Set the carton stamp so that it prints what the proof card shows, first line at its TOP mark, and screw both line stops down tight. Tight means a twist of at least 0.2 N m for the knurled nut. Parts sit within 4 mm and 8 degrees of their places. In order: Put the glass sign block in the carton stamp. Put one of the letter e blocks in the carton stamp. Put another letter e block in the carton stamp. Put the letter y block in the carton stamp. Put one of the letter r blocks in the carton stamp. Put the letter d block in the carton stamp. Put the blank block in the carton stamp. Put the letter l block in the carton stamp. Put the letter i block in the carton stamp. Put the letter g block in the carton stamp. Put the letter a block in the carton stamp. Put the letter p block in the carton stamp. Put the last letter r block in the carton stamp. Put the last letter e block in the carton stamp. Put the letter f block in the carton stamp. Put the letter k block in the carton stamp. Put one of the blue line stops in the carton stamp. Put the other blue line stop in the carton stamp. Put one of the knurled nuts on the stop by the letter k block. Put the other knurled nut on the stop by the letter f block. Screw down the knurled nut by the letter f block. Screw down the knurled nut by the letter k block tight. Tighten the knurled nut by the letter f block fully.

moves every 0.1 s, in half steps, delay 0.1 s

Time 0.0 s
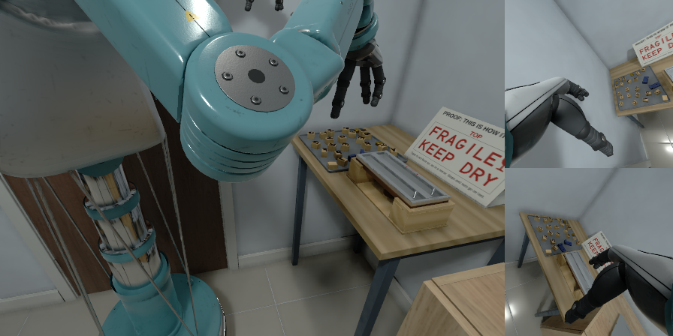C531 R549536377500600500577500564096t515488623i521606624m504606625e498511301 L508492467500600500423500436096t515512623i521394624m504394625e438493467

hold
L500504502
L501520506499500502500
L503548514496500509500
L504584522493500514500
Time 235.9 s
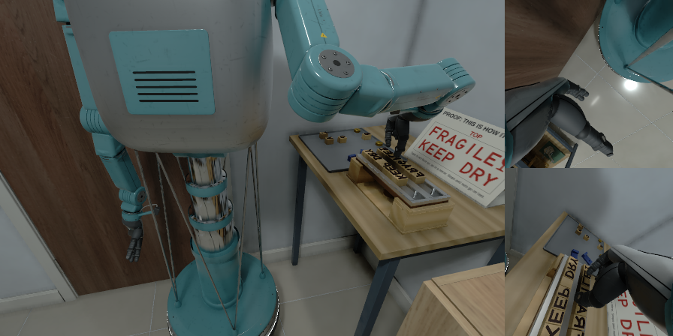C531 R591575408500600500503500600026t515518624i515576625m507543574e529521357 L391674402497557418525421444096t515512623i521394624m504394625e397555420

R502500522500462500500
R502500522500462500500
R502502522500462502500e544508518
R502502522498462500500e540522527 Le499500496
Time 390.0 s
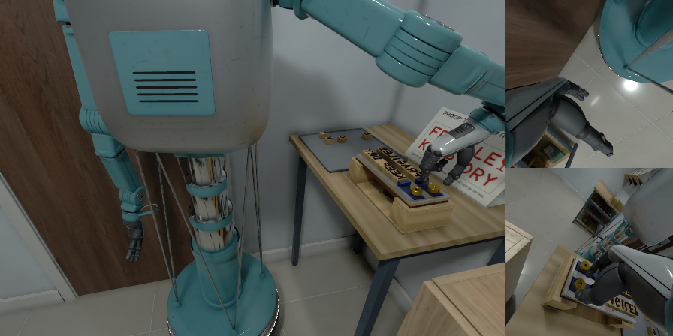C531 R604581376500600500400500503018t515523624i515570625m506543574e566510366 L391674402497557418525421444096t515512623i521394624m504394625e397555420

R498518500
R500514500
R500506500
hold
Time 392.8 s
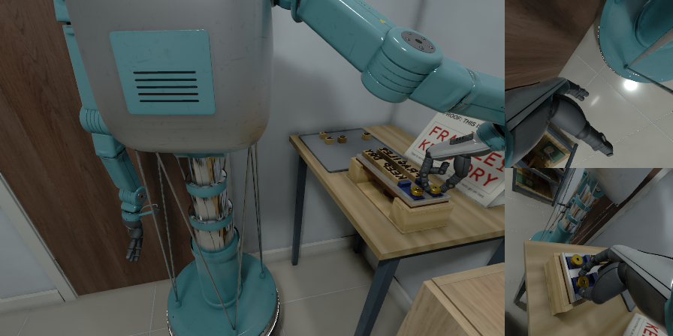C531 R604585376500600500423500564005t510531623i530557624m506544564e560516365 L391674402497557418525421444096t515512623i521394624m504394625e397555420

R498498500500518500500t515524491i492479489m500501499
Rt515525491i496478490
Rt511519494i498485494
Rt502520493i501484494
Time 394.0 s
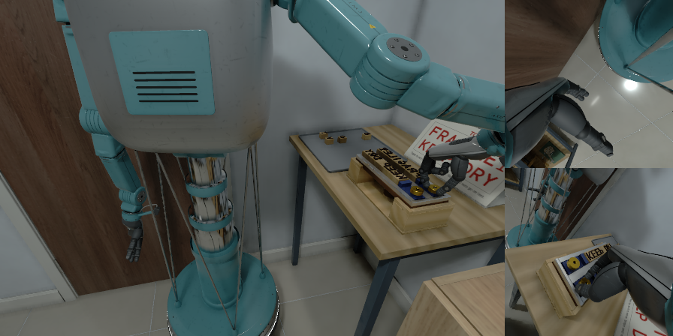C531 R604585376499600500445500583007t521531624i515562625m506545562e555518363 L391674402497557418525421444096t515512623i521394624m504394625e397555420

R502500501500544498500
R504500501500544500500
R504500501502546500500
R504498501501546498500t497522492
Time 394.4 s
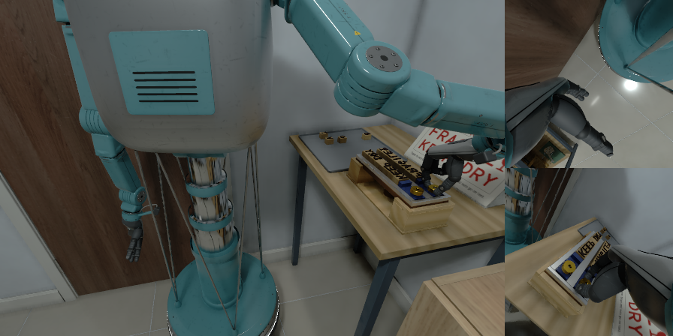C531 R604585376499600500474500597007t520531624i515561625m506545562e547520361 L391674402497557418525421444096t515512623i521394624m504394625e397555420

R504498499500544498500
R504500499500534500500
R504500499500524500500
R504500499500514498500
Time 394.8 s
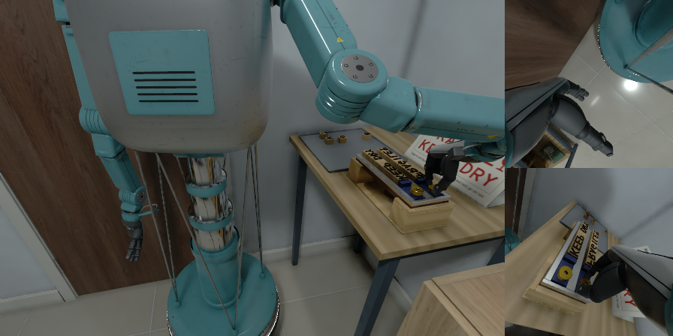C531 R604585376499600500503500600007t519531624i516561625m506545562e539523360 L391674402497557418525421444096t515512623i521394624m504394625e397555420

hold
Rt497522491i504477490
hold
Rt497517494i503482493
R505498497t499506498i501494498
Rt501500500i500501500
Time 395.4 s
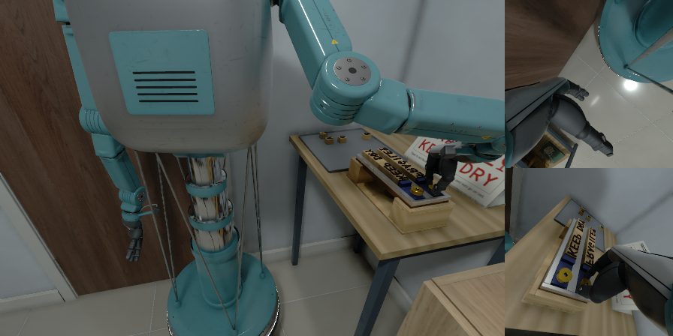C531 R604585376500600500509500600008t518531624i516561625m506545562e537523360 L391674402497557418525421444096t515512623i521394624m504394625e397555420

R505492497t501499500i500501500
R504486499500498500500t500498500i500501500
R502480500500486500500t499498500i500501500
R500480500500472500500t499495500i500504500m500499502
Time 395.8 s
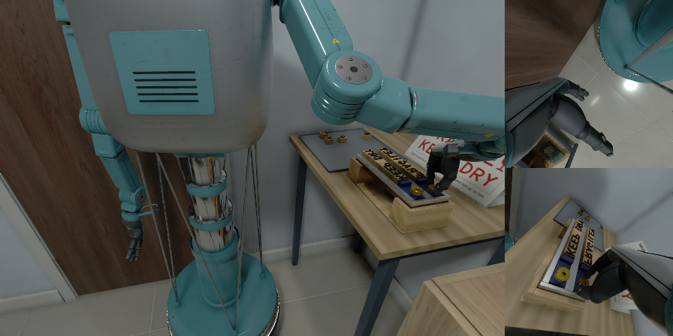C531 R604583376500600500509500600011t520529624i516565625m506545562e538523360 L391674402497557418525421444096t515512623i521394624m504394625e397555420

R500488500500456500500t497495500m500499506
R498498500500442500500i499504500
R500500500500422500500t497498500m500500506
R500500500498406500500m500500506
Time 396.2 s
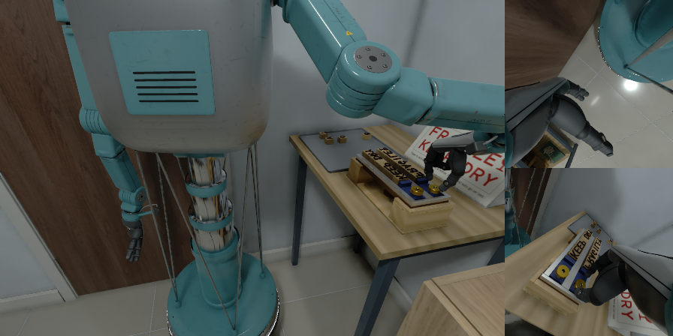C531 R604581376500600500479500598017t517524624i516569625m506544567e545519360 L391674401497557418525421444096t515512623i521394624m504394625e397555420

R500500500498400500500
R500500500499398502500m500499503
R500500500500398502500m500500502
R502500500500402500500
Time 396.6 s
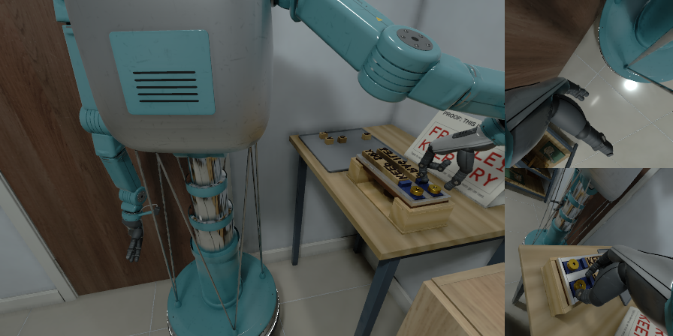C531 R604581376500600500420500560018t516524624i515570625m506544573e560514364 L391674402497557418525421444096t515512623i521394624m504394625e397555420

R502500500500422500500
R500500500500448500500
R500500500500474500500
hold
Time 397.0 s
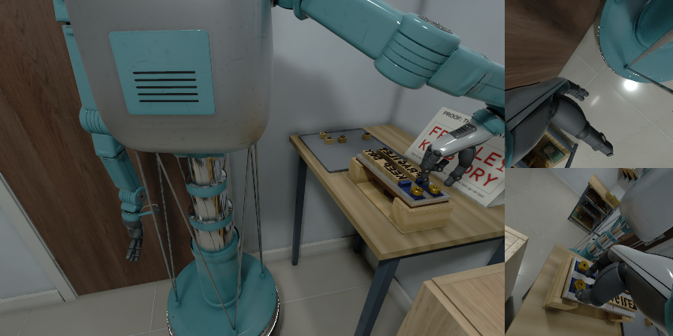C531 R604581376500600500400500506018t516524624i515570625m506544574e565510365 L391674402497557418525421444096t515512623i521394624m504394625e397555420

hold
R501506504
R501512506
R501516504
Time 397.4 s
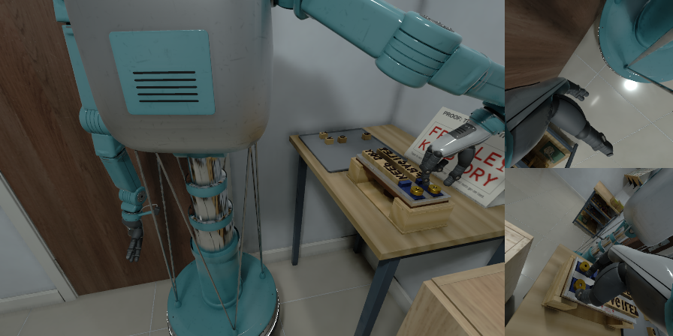C531 R604581376500600500400500502018t516524624i515570625m506544574e566510366 L391674402497557418525421444096t515512623i521394624m504394625e397555420

R500518502
R500514500
R500508500
hold
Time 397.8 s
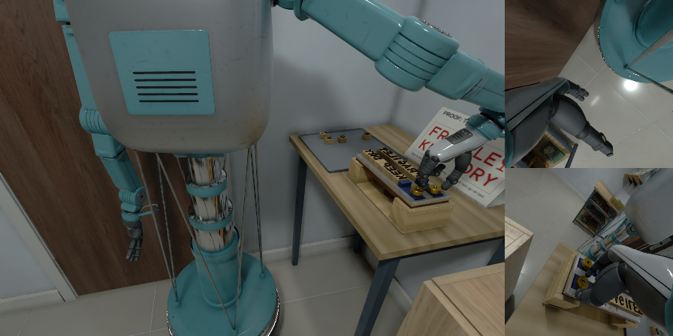C531 R604584376500600500400500503018t516524624i515570625m506544574e566511367 L391674402497557418525421444096t515512623i521394624m504394625e397555420

hold
hold
Rt499504500i500495500
hold
R500500498
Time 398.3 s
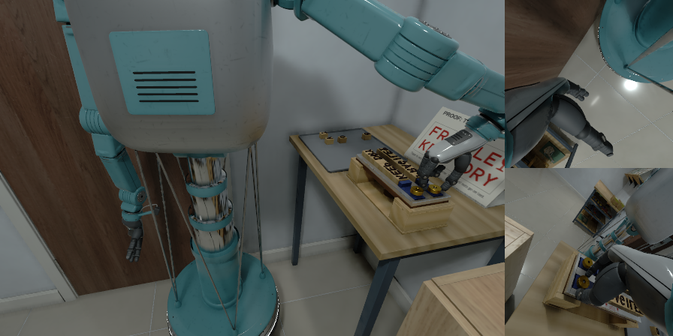C531 R604585376500600500400500503016t515525624i515568625m506544574e566512367 L391674402497557418525421444096t515512623i521394624m504394625e397555420

Rt500503500i500495500
Rt500503500i500495500
Ri500499500
Ri501495499
Rt501510497i502488496m500500498
R500500500500504500500t502518495i503480493m500500497
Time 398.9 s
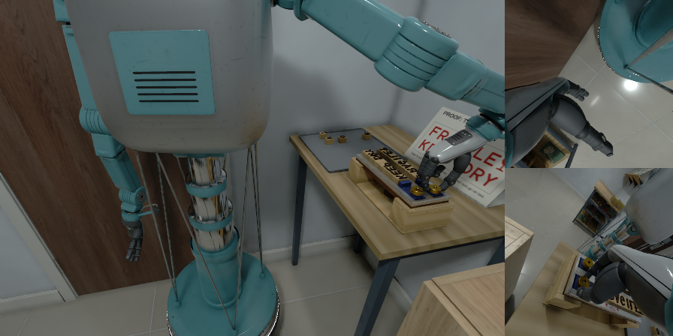C531 R604585376500600500400500503011t515528624i515564626m506544574e566512367 L391674402497557418525421444096t515512623i521394624m504394625e397555420

R500500500500514500500t502519494i503480492
R502500500500522500500t502520494i503479493m500500497
R502500500500530500500m500500497
R501500498500534500500t503519494m500500497
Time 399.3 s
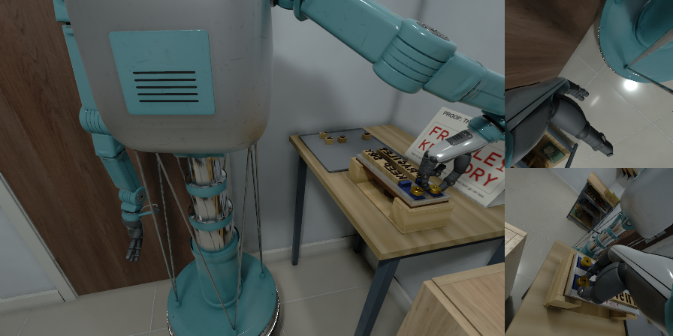C531 R604585376500600500401500514008t514530624i515563625m507544570e566512367 L391674402497557418525421444096t515512623i521394624m504394625e397555420

R501500498500536500500m500500497
R501500498498536500500
R501500498500538500500t505519494m500500497
R501500498500538500500
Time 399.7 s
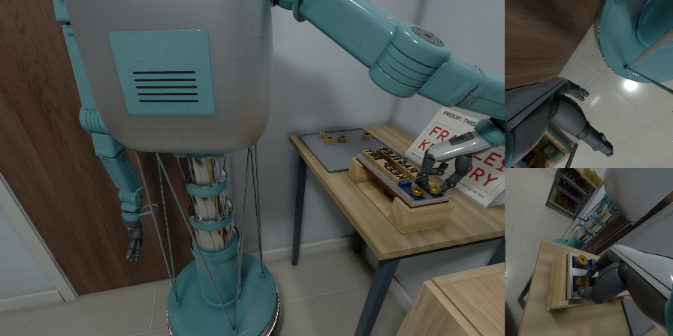C531 R605585376499600500408499540008t513530624i515562625m507544567e564514367 L391674402497557418525421444096t515512623i521394624m504394625e397555420

R500500498500536500500m500500497
R500500498500536498500
R500500498498536499500
R500500498500536500500m500501498
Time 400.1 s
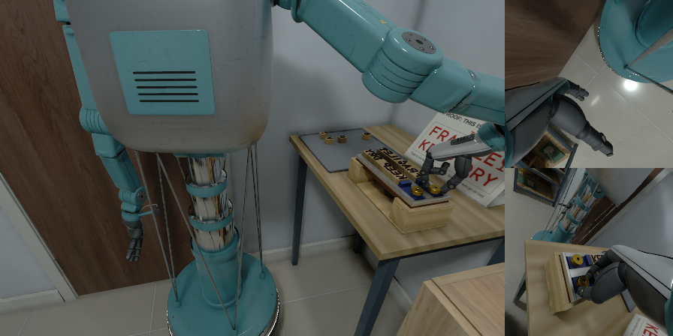C531 R605585376500600500422500563008t514530624i515562625m507544564e561516366 L391674402497557418525421444096t515512623i521394624m504394625e397555420

R501500498500536500500
R501500498500536500500
R500500498500536500500
R499500496500532500500
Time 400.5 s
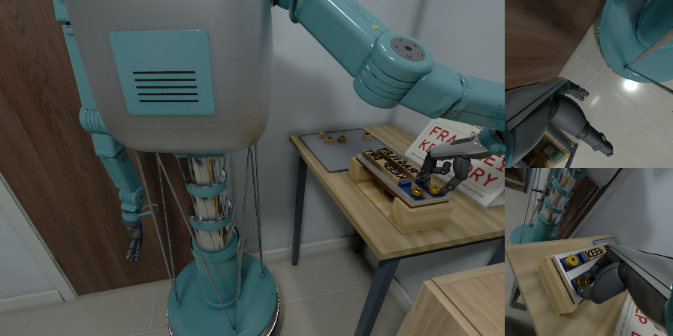C531 R605585376500600500441500581009t515530624i515562625m507545563e557517364 L391674402497557418525421444096t515512623i521394624m504394625e397555420

R499500496500526500500
R500500498500516500500
hold
R498500499500502500500
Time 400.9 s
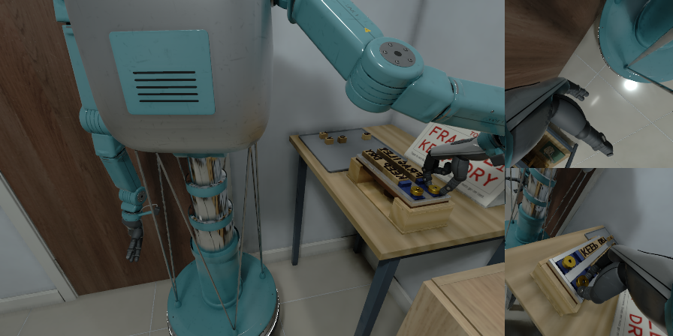C531 R605585376499600500455500589009t515530624i515562625m507545562e553519363 L391674402497557418525421444096t515512623i521394624m504394625e397555420

hold
hold
R497500497500508500500
R497500497498518500500
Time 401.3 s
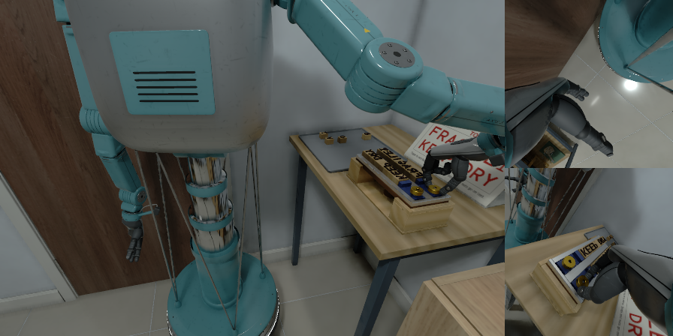C531 R605585376500600500456500590009t515530624i515562625m507545562e553519363 L391674402497557418525421444096t515512623i521394624m504394625e397555420

R497500497498526500500
R497500497500532500500
R497500497500536500500
R498500499500536500500
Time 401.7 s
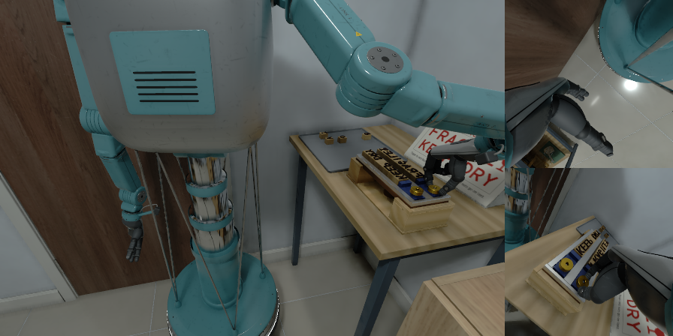C531 R605585376500600500475500597009t514530624i515562626m507545562e549520362 L391674402497557418525421444096t515512623i521394624m504394625e397555420

R498500499500534500500
R498500499500534500500
R498500499500536500500
R496500499500534500500
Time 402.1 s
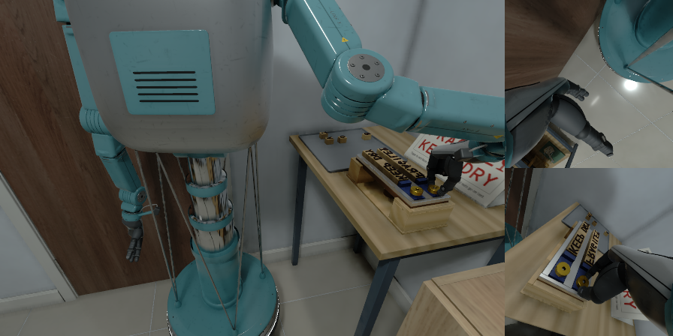C531 R605585376500600500500500600009t514530624i515562625m507545562e542522361 L391674402497557418525421444096t515512623i521394624m504394625e397555420

R496500499500528500500
R498500499500520500500
R498500499500510500500t506519494i504481493
R496498499500504500500
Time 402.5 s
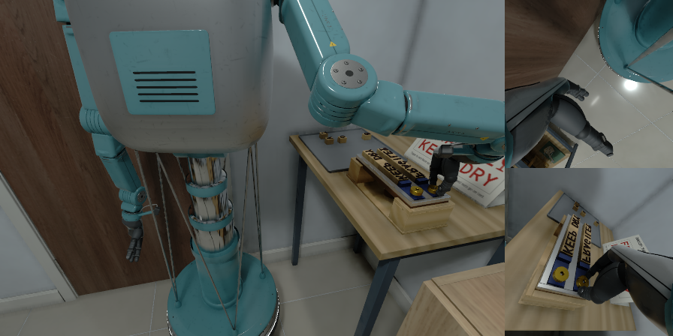C531 R605585376500600500518500598009t514530624i515562625m507545562e536524360 L391674402497557418525421444096t515512623i521394624m504394625e397555420

hold
R496500501
hold
R494500500500508502500
R494500500500516502500
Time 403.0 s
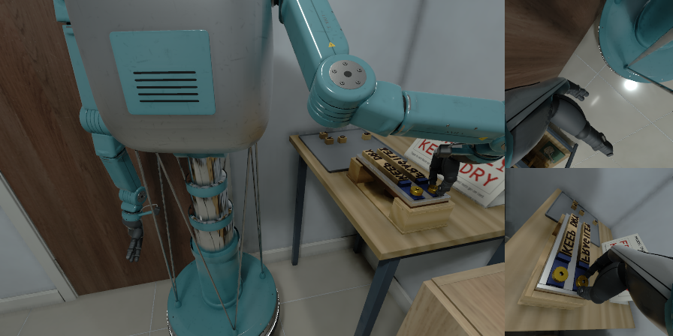C531 R605585376500600500519500598009t515530624i517562626m507545562e536524360 L391674402497557418525421444096t515512623i521394624m504394625e397555420

R494500500500524500500
R494498500500530500500
R494500500500532502500
R494500500500532502500t507519494i501480492
